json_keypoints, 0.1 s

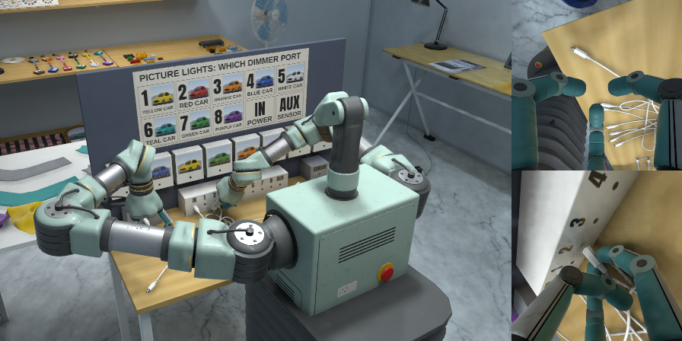R 628 -12 34, 61 12 -79, -79 7 -60, 18, tips 0 28 101, 10 3 146, -13 3 149. L 418 303 138, 0 0 -100, 98 17 0, 28, tips 0 22 133, 19 -11 133, -19 -11 132. Base. Camera -667 623 924, 76 -45 -47, -51 -86 0
{"right": {"points": [555.3, -25.9, 128.6, 643.4, -13.2, 45.8, 612.9, -10.3, 22.7], "thumb": [0.0, 28.0, 100.9], "index": [9.6, 3.4, 146.5], "middle": [-13.0, 3.4, 148.8]}, "left": {"points": [417.4, 303.1, 257.7, 441.1, 306.8, 137.7, 394.0, 298.5, 137.7], "thumb": [0.0, 22.4, 132.9], "index": [18.7, -10.8, 132.6], "middle": [-18.7, -11.0, 132.4]}, "base": [0.0, 0.0, 0.000]}

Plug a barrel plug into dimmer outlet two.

{"right": {"points": [556.5, -26.2, 129.2, 638.7, -13.0, 42.0, 620.1, -11.3, 27.9], "thumb": [0.0, 27.9, 101.0], "index": [-6.4, -0.2, 138.3], "middle": [-4.5, 2.8, 145.9]}, "left": {"points": [417.6, 303.0, 257.7, 441.4, 306.8, 137.7, 394.0, 298.4, 137.6], "thumb": [0.0, 22.3, 132.9], "index": [17.9, -10.2, 132.6], "middle": [-18.6, -10.8, 132.5]}, "base": [0.2, -0.1, 0.000]}
